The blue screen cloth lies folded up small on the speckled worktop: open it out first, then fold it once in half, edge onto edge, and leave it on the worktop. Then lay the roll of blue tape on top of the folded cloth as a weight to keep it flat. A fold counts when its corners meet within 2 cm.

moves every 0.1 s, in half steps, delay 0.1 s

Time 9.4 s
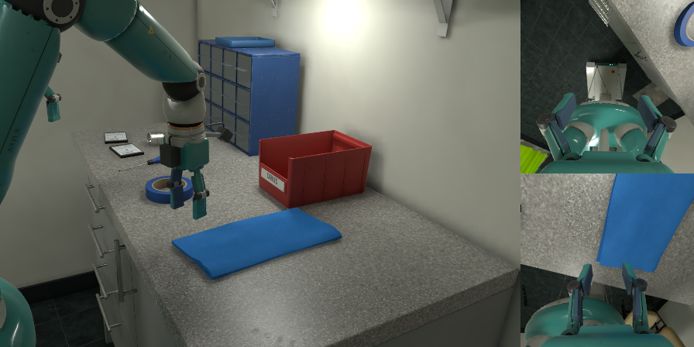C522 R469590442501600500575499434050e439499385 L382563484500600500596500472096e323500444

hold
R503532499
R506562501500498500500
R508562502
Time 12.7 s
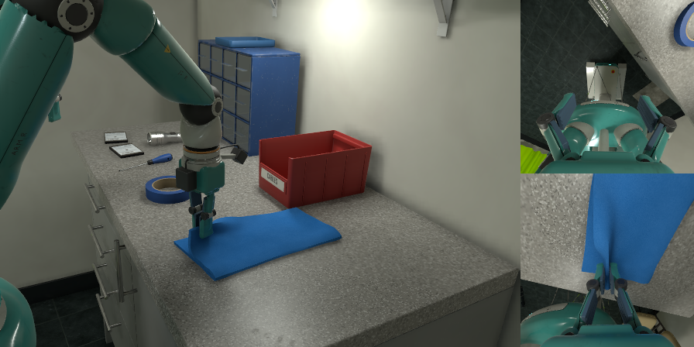C522 R477598437500600501576500435007e443501386 L382563484500600500596500472096e323500444

hold
hold
R516472474500510500500
R530448448500522500500
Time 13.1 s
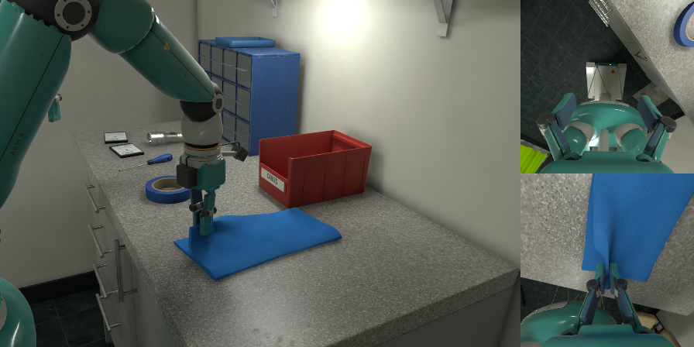C522 R478596435500600500574500433007e442500385 L382563485500600500596500472096e323500444

R540444431500528500500
R545456427500530500500
R551472425499530502500
R553488422497530501500
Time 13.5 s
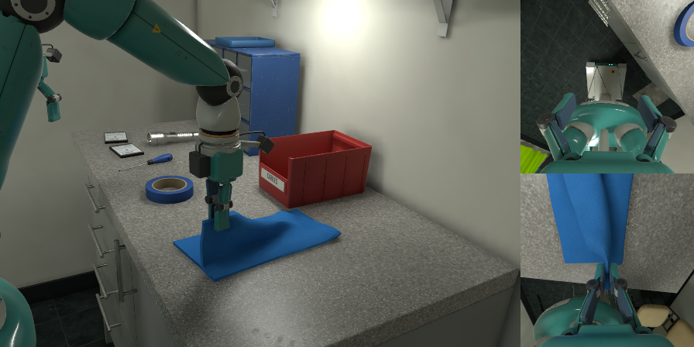C522 R488586419500600501558501418007e438498377 L382563484500600500596500472096e323500444

R554506420498530499500
R550520423498528499500
R544532433498526499500
R537540443498522499500
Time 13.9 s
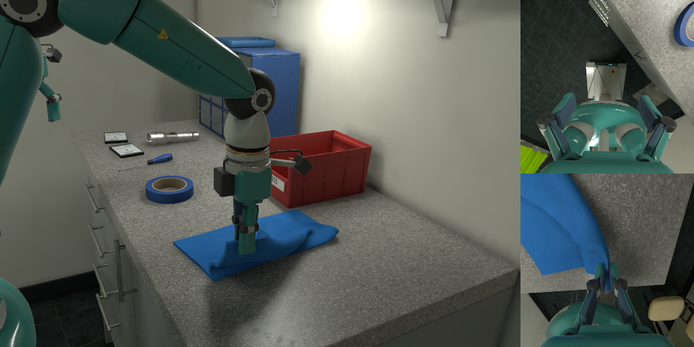C522 R499590403500600500539501408007e441499376 L382563484500600500596500472096e323500444

R530544455498518499500
R525546464500514500500
R521548470500510500500
R517546473498510499514
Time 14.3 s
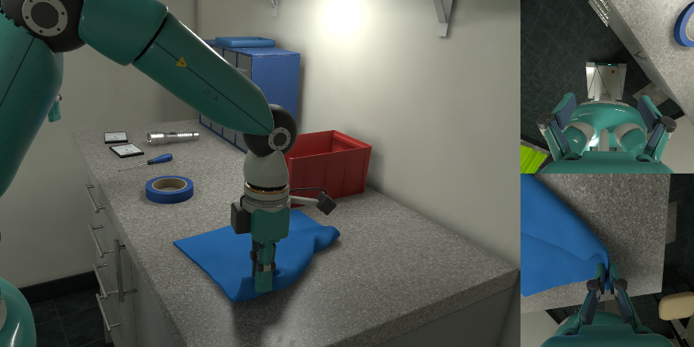C522 R505601395499600501529501404007e448503376 L382563484500600500596500472096e323500444

R510528483
hold
hold
hold
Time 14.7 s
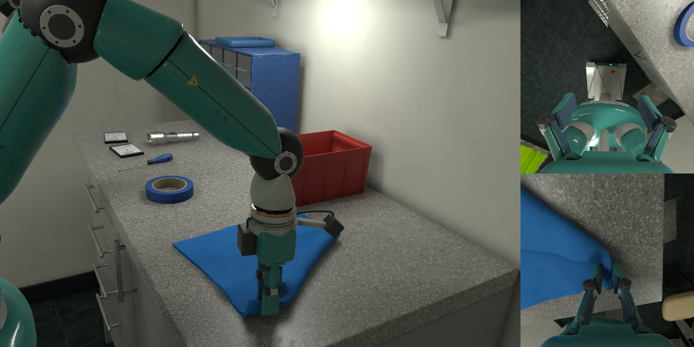C522 R506605393500600500526500403021e450505377 L382563484500600500596500472096e323500444

hold
R499492497500500500511
R501466494
R506438494501500498517
